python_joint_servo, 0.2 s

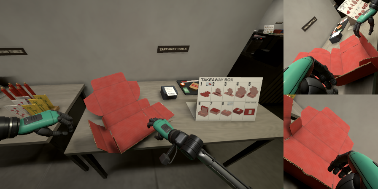R joints -10 39 -23 131 14 -38 17, 403 -96 875, 36 20 -91, 79 45 41, 48, tips 15 17 124, 21 79 125, 4 81 125, -13 78 122, -27 80 109. L joints -46 64 45 132 101 -49 -37, 363 270 998, 18 -21 -96, -63 72 -28, 5, tips 15 -37 124, 21 -57 125, 4 -57 125, -13 -58 122, -27 -59 109. Torso joints 300. Base. Head -5 35. Camera 118 -8 1367, 77 -7 -63, -9 -100 1
right.servo_j([-0.182, 0.687, -0.393, 2.287, 0.237, -0.668, 0.294])
right.gripper.move(0.048)
right.move_thumb(0.015, 0.017, 0.124)
right.move_index(0.021, 0.079, 0.125)
right.move_middle(0.004, 0.081, 0.125)
right.move_ring(-0.013, 0.078, 0.122)
right.move_little(-0.027, 0.080, 0.109)
left.servo_j([-0.801, 1.110, 0.785, 2.308, 1.764, -0.861, -0.638])
left.gripper.move(0.005)
left.move_thumb(0.015, -0.037, 0.124)
left.move_index(0.021, -0.057, 0.125)
left.move_middle(0.004, -0.057, 0.125)
left.move_ring(-0.013, -0.058, 0.122)
left.move_little(-0.027, -0.059, 0.109)
torso.move(0.300)
base.move(0.000, 0.000, 0.000)
head.move(-0.086, 0.612)

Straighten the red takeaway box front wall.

right.servo_j([-0.170, 0.673, -0.410, 2.211, 0.237, -0.596, 0.278])
right.gripper.move(0.040)
right.move_thumb(0.015, 0.020, 0.124)
right.move_index(0.021, 0.074, 0.125)
right.move_middle(0.004, 0.070, 0.125)
right.move_ring(-0.013, 0.073, 0.122)
right.move_little(-0.027, 0.076, 0.109)
left.move_thumb(0.015, -0.036, 0.125)
left.move_middle(0.004, -0.057, 0.126)
left.move_little(-0.028, -0.060, 0.109)
